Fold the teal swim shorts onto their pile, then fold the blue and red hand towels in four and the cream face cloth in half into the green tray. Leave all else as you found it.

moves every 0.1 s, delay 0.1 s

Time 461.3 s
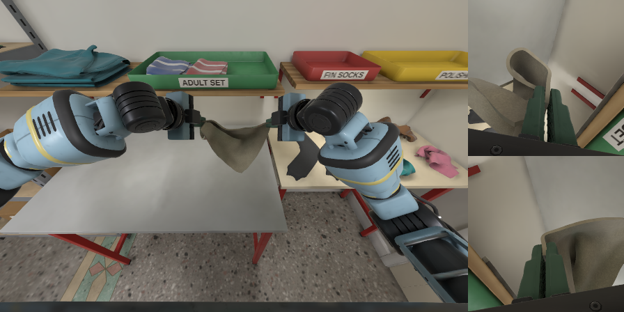C546 R530568355469561573500576435003e595585282 L478568355533561572500423564005e391552284 E500546

R501523496 L500524496501499501500
R500524493501500500500 L500524493
R500525490 L500524490
R500525486502500501500 L500525486502500501500e495511493
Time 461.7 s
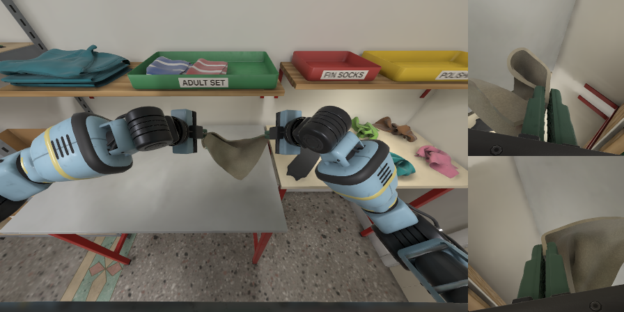C546 R530578353469561573500577436003e597591276 L478578353532561573500423564005e391558283 E500546

R500524483 L500525483
R500525481501500500500 L500525482502500500500
R500525482501500500500 L500526482
R500526483502500500500e505517476 L499526482501500500500
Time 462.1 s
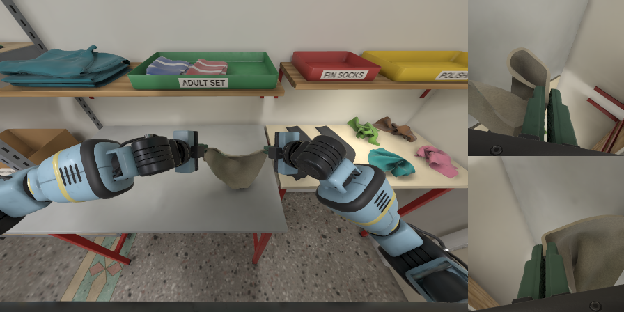C546 R530589346469559574500578438003e601597268 L478589346531559575500421562005e388564279 E500546

R500526483 L500526483501500500500
R500525483501501500500 L500525483502500500500
R500524483502501501500 L500524484
R500525484 L500525484501500500500
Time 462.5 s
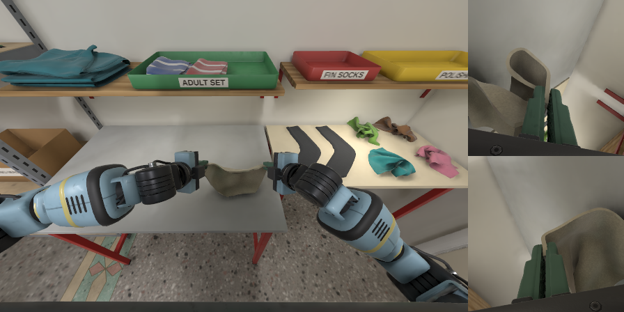C546 R530600338469558576500580440003e603604257 L478600338531557576500420560005e387571275 E500546

R500524485501500500500 L500524485502500500500
R500523487502500500500 L500524486
R500522488 L500523488502500500500e499511492
R500521489502500500500 L500521489
